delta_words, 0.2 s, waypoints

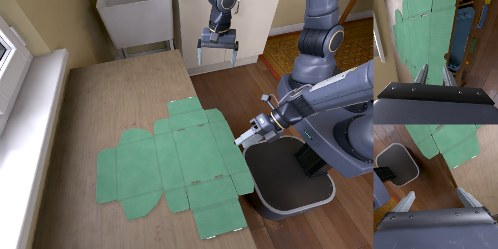R 90 450 617, 0 100 0, -98 0 19, 110. L 163 573 332, -70 69 -17, 67 72 17, 38. Base. Camera 612, -4 81 59, 100 5 0

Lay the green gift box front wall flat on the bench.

R right 0 L right 7 down 10 away 1 tipnear 1 tipleft 2 B500500500
